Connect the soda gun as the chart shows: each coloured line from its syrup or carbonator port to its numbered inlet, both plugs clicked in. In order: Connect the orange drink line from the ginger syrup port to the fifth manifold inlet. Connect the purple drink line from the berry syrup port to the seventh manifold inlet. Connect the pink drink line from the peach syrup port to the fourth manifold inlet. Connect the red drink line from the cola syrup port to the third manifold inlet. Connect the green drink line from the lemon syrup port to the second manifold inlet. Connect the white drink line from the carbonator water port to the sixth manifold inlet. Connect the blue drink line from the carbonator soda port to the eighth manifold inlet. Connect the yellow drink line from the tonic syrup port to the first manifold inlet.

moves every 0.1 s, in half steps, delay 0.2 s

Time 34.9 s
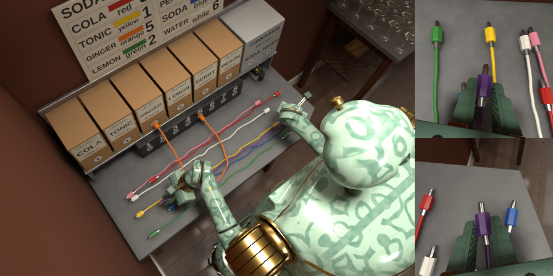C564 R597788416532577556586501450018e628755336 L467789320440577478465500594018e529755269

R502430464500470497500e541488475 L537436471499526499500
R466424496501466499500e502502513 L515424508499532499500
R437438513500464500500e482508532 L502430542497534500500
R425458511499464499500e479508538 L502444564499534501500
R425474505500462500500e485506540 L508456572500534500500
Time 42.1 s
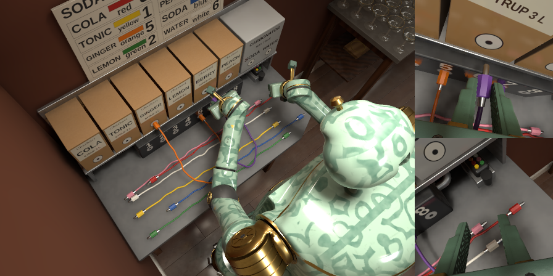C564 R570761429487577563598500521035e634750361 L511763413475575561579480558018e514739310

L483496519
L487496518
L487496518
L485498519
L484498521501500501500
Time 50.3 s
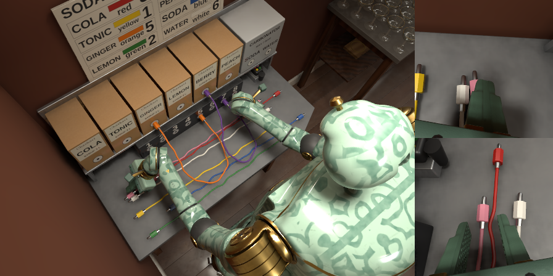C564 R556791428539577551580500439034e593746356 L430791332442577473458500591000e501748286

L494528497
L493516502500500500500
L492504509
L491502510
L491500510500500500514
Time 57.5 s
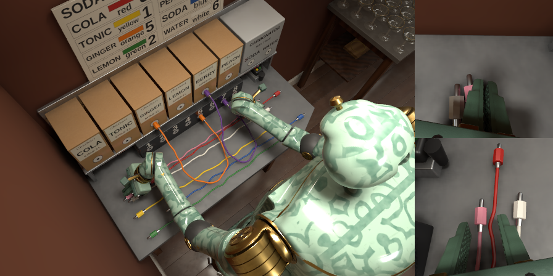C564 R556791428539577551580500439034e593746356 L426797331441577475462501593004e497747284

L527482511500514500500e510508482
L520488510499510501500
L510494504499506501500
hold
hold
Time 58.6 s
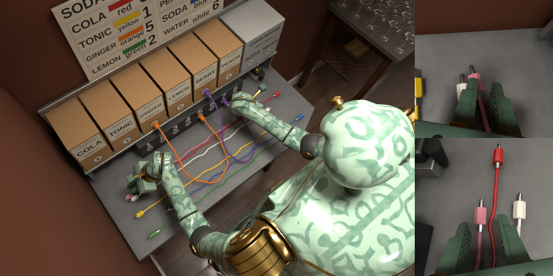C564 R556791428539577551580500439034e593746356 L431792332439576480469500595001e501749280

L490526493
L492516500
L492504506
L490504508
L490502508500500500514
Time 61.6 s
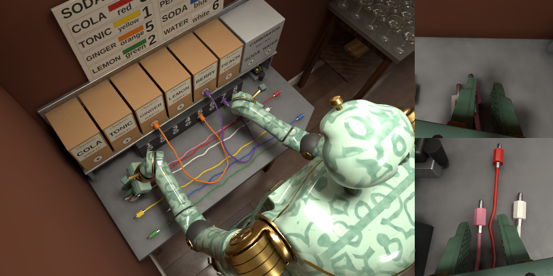C564 R556791428539577551580500439034e593746356 L427794331441576475461500592030e498747284

hold
hold
hold
L500498500
hold
hold
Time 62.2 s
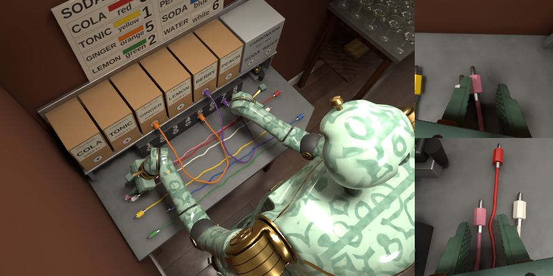C564 R556791428539577551580500439034e593746356 L430792333441576475461500592030e501748285

hold
R500500506500508500497
R499502513500516500493
R499506516500522500500
R499512516501524499500
R501524514500520500500
R505534510500512500500
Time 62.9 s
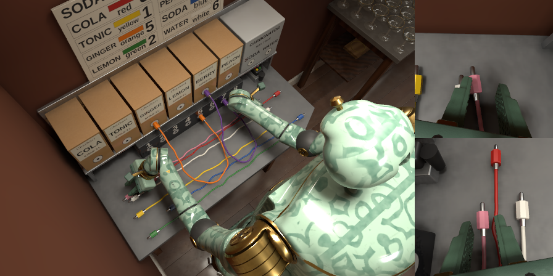C564 R556792430544577547573500432027e588743359 L430791333441576475461500592030e501748285

R506536505
R504530504500500500503
R501516501
R500504500500500503496
hold
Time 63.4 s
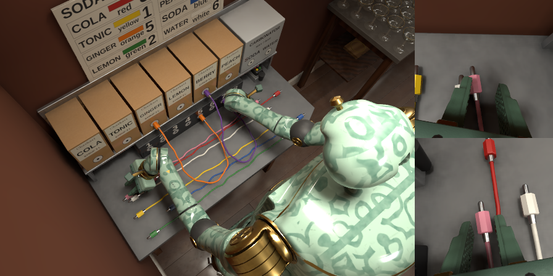C564 R557800433549576542565499424029e584738366 L430792333441576475461500592030e501748285

R501500499500500500475
hold
hold
hold
hold
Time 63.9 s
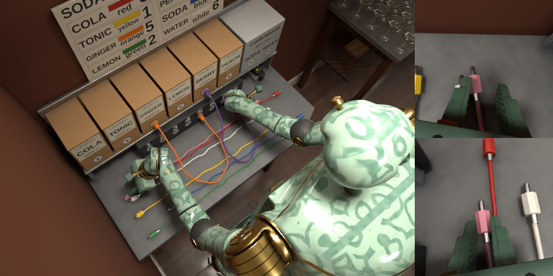C564 R557801433549576542565500424017e584738366 L430792333441576475461501592030e501748285

hold
R507492507 L512500508500498500500
R516486512 L523500516500496500505e508500512
R522486520 L531498520500494500500
R524490524 L531500520501494501500
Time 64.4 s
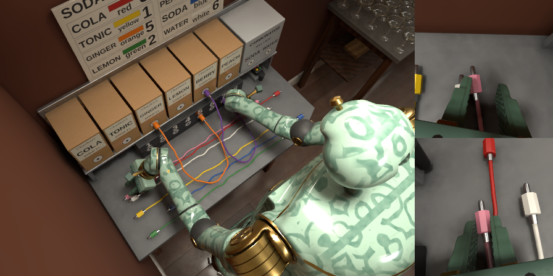C564 R557800433549576542565500424017e584738366 L431792333441576474461500592030e502748286

R524492524 L531500520501494501497
R525494523 L531498517500496500500
R527496521e522504514 L531498517500496500500
R524496519 L526498516500496500500
R513498512 L515498511
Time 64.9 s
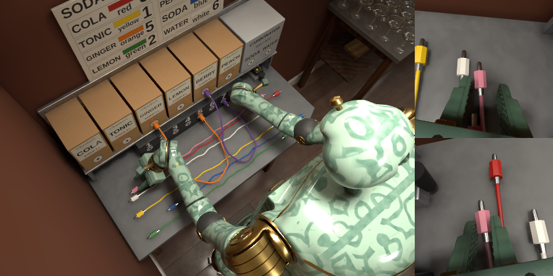C564 R563798439549577542565500424017e588740368 L438792338442576472457500590032e506748291

hold
L500500497500500500504
hold
L501500499500500500497
hold
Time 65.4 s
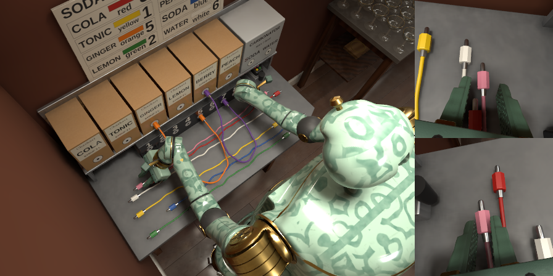C564 R567798442549576542565500424017e591740370 L443791341442576471455500589036e509747293

hold
L500498500
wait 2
L497508497500506500500
L491520495500512500504
L487532494500514500500
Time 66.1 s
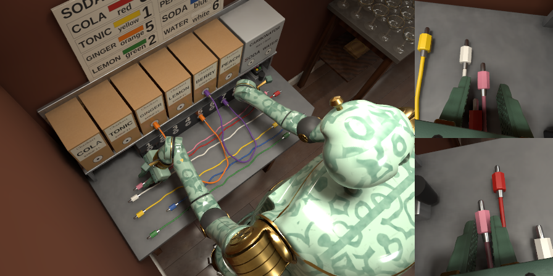C564 R567798442549576542565500424017e591740370 L443791341442576471455500589033e509747293

L485536492501514499497
L487534494
L491528495
L496516499
hold
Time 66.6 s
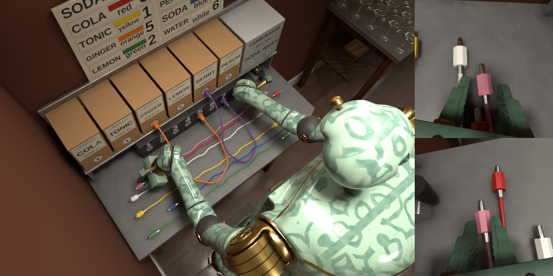C564 R567798442549576542565500424017e591740370 L440799339440577477464500593034e505748288

hold
L500502500500500500466
hold
hold
hold
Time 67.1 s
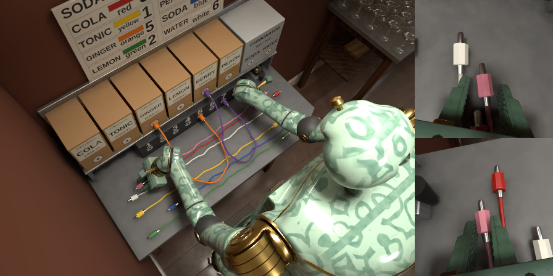C564 R567798442549576542565500424017e591740370 L439801339440577477464500593029e505748288

hold
hold
hold
hold
hold
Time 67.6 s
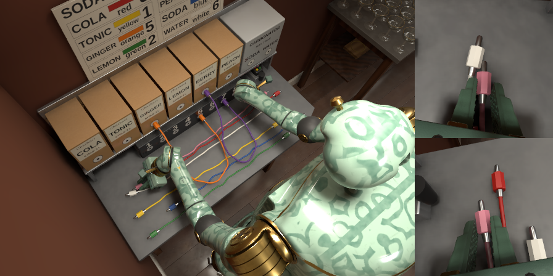C564 R567798442549576542565500424017e591740370 L439801339440576477464500593018e505748288

R504478493 L507482493e504504487
R509460481 L518460484500502500500e514512475
R525458458500496500500 L535452461500504500500
R542462436500494500500 L552456442500506500500
R556472424501492499500 L561462426499506501500
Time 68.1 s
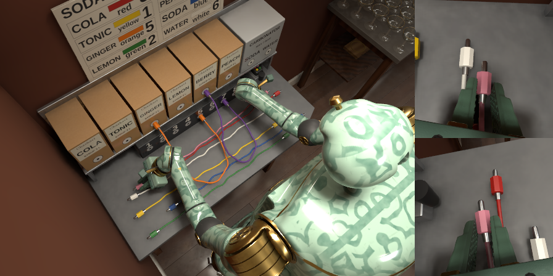C564 R567794440548577542566500425017e592742366 L441797338440577478465500594018e506749285

R560482419500492497500e561538418 L565470419499506501500e558518415
R561490418500492497500e567530420 L565476416497508500500e554510408
R562490416500492497500e570522417 L564476418497510500500e555502407
R562486413500490497500e574514416 L565472419499510501500e553494405
R559480414499488499500e577504418 L563466425499514501500e545486406
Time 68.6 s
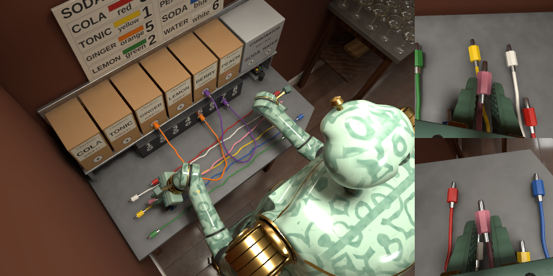C564 R581787421544577546572500430017e607753345 L456788319438577483472499596018e521755264

R550466421499482499500 L547446457499522499500e526486432
R531450436500476500500 L529428494499528499500e507492469
R497436476501470499500 L517428537499532501500
R467432513500464497500 L515440570499536501500
R446444530499464499500 L521462587500538500500
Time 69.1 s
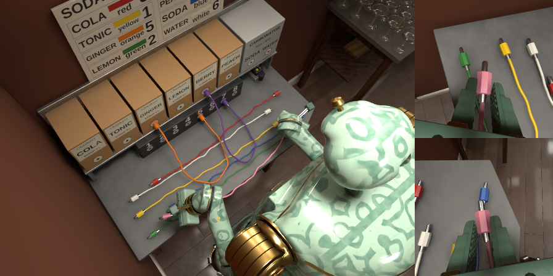C564 R594779399537577553582501442017e627754325 L470776306436577494490500599018e530752244

R442456531500464500500 L530478589500538500500e474508541
R442468528500462500500e494504551 L538488586500538500500e471506535
R442474528500462500500e498502555 L544494586501538499500e473504535
R442476528501462501500e497498554 L550498588501538499500e478502537
R442480528500462503500e498498552 L550500588501538499500e478500539
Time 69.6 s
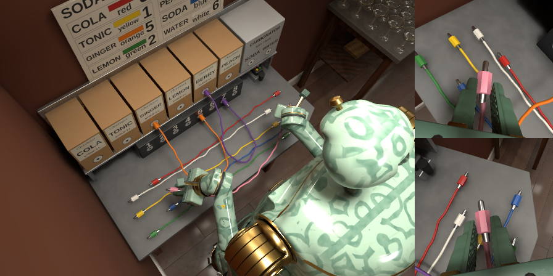C564 R581765405518577562596499473017e624755334 L477766327437576515524501597017e524755255

R443482527499464501500e497496554 L550498588501538499500e475500542
R442482526500464500500 L548500590501538499500e474498547
R439484526500462500500 L546508593501538499500e470494548
R438486527499462501500 L543520596501536499500e463490550
R438486527500464503500 L537536596501532499500e459488549
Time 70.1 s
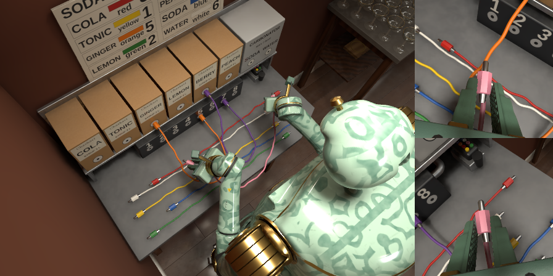C564 R566760413496576564600499507017e623754348 L491766351446577535556501583017e518755266

R438488527501464501500 L529550593501528499500e459486549
R433492529500462500500 L516560587501524499500e460484547
R431498532499462501500 L502566578501518499500e464480546
R432512533499466501500 L489566568501512499500e470480545
R439524534499472501500 L482560559e477480544
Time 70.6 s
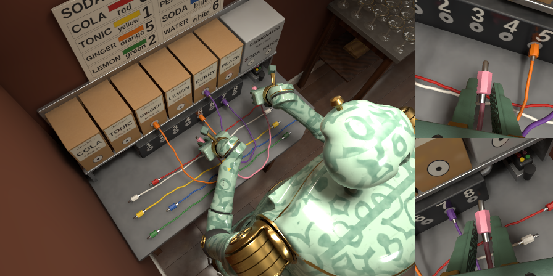C564 R548757420475576559592499540017e621750364 L499776376458577549576501565017e509751281

R450528528500480503500 L478550545501504499500
R466524520500488503500 L480536531
R483514509 L488520516
R496506502500498500500
hold
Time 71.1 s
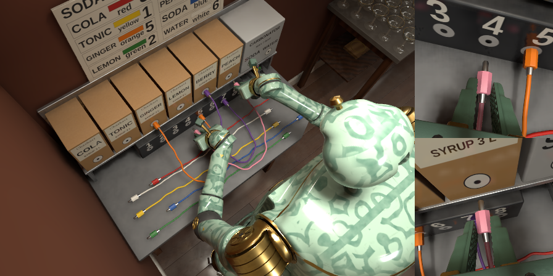C564 R534763429462577552580500559017e619744376 L495791391461577551580501560017e503746291

hold
hold
hold
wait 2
L493498505500506500500
R499498501 L485496511500512500500
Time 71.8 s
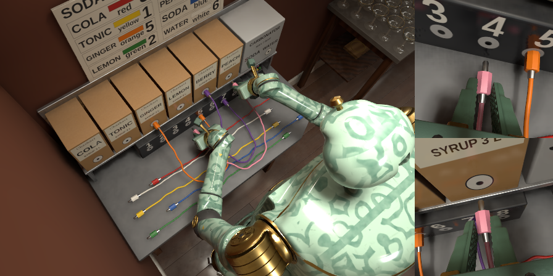C564 R533763429462577552580500560017e618744376 L494792392462577551580500560017e503746292

R494496513500496500500 L480496517500510500500
R487492526500492500500 L478498521500508500500
R486494530 L483498522
R484498529 L485498519
R484500523 L487498518
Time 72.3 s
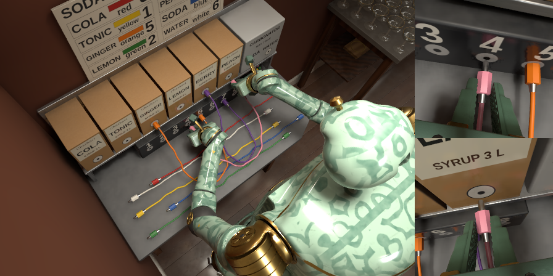C564 R531763433460577550578499563017e618743378 L490791396465577554584500554017e499744294

R484498521 L484498521
R483498525 L481500524
R480498528 L479500527
R483500525 L481500524
R490500518 L488502516
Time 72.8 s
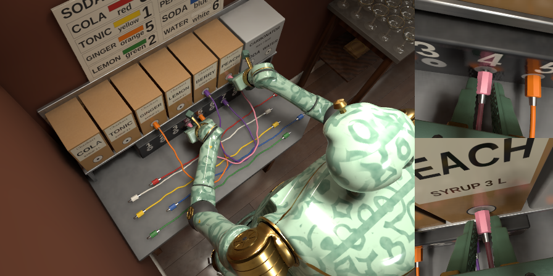C564 R528762437460577549578500563017e613740382 L488791399466577553584500554018e499741298

R497500506 L496502504
R503500497 L503500497
R504500496 L503502494
hold
hold
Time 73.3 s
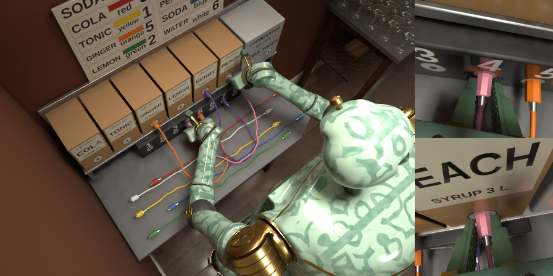C564 R528762438460577550578500563017e613740382 L487791399465577554584500554018e499742298

R497500506 L500502500
R493500510 L499502501
R493500510 L497502503
R493500510501500501514 L499502501499500499514
R493500510501500501513 L499502501500500500512
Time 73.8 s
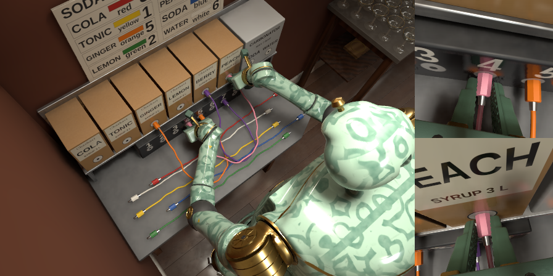C564 R528762438460577550578500563017e613739382 L487791399465576555584500554018e499741298

hold
hold
R500496500 L501496499
R508484491 L508480488e492502488
R520472478 L517464475
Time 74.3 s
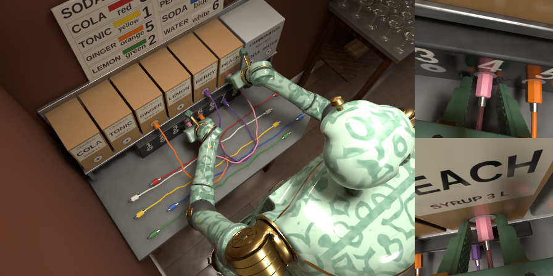C564 R527762439460577550578500563030e612739382 L487791400465576554584500554030e499741298

R535460459 L528448460
R546458447 L533436449
R558464448500506500500 L532430440500496500500
R571476457500516500500 L521428435500490500500
R579492475500526500500 L497430429500480500500e522520466
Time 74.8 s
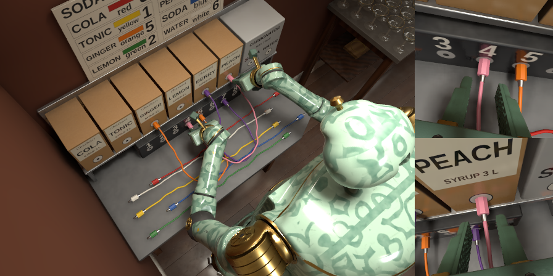C564 R535754430460576550578500563030e617742379 L493779390465576555584500554030e498745291

R582506493500532500500e538518467 L471434425499470501500e526518472
R575518506499534499500e533512473 L451448432497464500500e530514484
R569524514499536499500e524512473 L443460441499460499500e531510493
R560524517501536499500e513510474 L442476448499460501500
R556524518501536499504e507510477 L444488452499460501504
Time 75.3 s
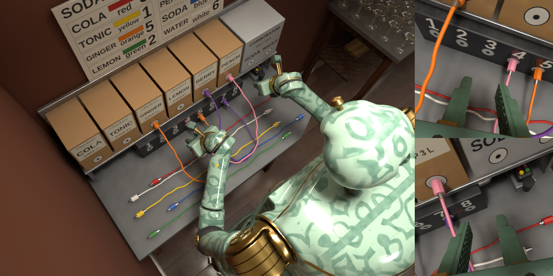C564 R555754427473577559591501541030e627747370 L487762372454577545570499572030e505750282

R549526520500536500500e499508480 L445500456499458501500
R542528522500536500500e492506485 L447508460499458501500
R538528526500536500500 L450516463499460501500
R537530528500536497500 L451522464500460500500
R534532525500534497500 L454528467500460500500
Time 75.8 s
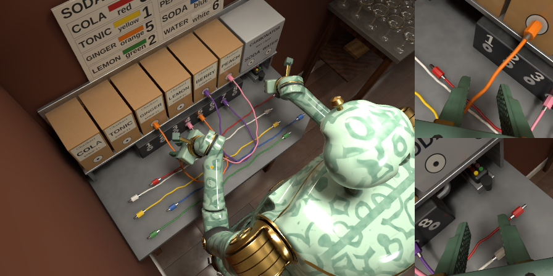C564 R569761432494576564600501508034e629749365 L472761360441577525539500592034e510751281

R531534523500534500500 L456534471499462501500
R527538521501534501500 L463538475499462501500
R524542521500536500500 L468542476501462501500e501496514
R518550516500536500500 L472548480501462501500e499496516
R513558512500534500500 L477556484500462500500e503494524
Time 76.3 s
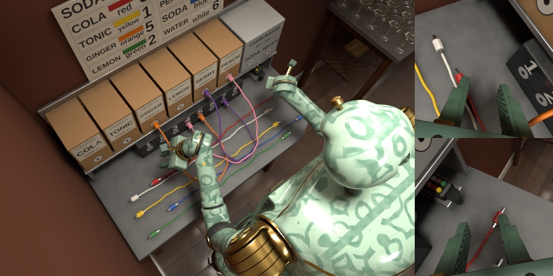C564 R577771439515577562597500476034e624750363 L461771352436577502504501600034e513751284

R509564505501532499500 L488564489500462500500e506492529
R506566503500530500500 L497568494500464500500
R503556500500524500500 L499558499500472500500
R499538499501518501500e482494508 L500542500500482500500
R499520499 L500522500500490500500
